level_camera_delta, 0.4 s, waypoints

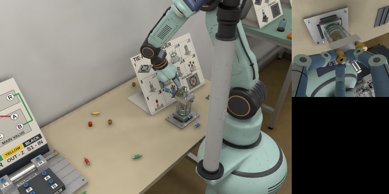R 138 750 1028, 48 88 0, 88 -47 9, 20, tips 0 -16 145, 16 9 147, -17 9 146. Base. Camera 916, 0 61 79, 100 0 0

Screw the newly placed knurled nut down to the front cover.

R499500500452410500506t500496500i502501500m498502500 B500500500
